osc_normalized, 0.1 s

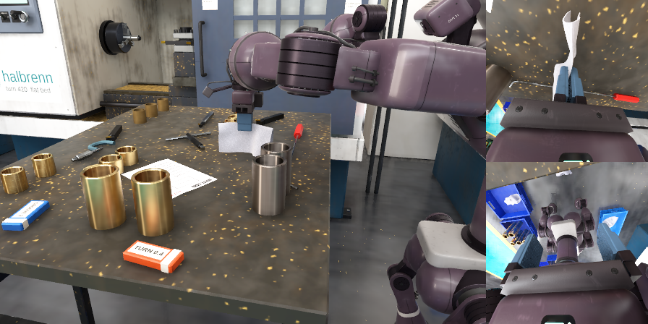R 452 -77 199, 0 0 -100, 0 -100 0, 94. L 759 70 101, 1 -1 -100, 4 -100 1, 2. Camera 548 982 373, 22 -90 -38, -97 -23 -1

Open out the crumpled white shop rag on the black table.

[0.000, 0.000, 0.000, 0.000, 0.000, 0.000, -1.00, 0.005, 0.064, -0.001, -0.002, -0.011, -0.022, 1.00]
